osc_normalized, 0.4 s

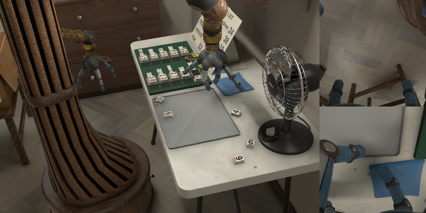R 551 -314 815, 0 0 -100, 88 47 0, 43, tips 0 -31 179, 146 0 157, 0 31 179, -146 0 158. L 198 419 568, 0 0 -100, 0 -100 0, 195, tips 0 110 179, 110 0 179, 0 -110 179, -110 0 179. Base. Camera -242 -1572 1774, 31 75 -58, 90 -44 -8

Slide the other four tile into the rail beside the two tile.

[0.018, -0.199, -0.005, -0.005, 0.004, 0.431, 0.56, 0.000, 0.000, 0.000, 0.000, 0.000, 0.000, 0.000, 0.000, 0.000, 0.000, 0.000, 0.000, -0.001, -0.002, 0.002, 0.000, 0.000, 0.000, -1.00, 0.000, 0.000, 0.000, 0.000, 0.000, 0.000, 0.000, 0.000, 0.000, 0.000, 0.000, 0.000, 0.000, 0.000, 0.000]
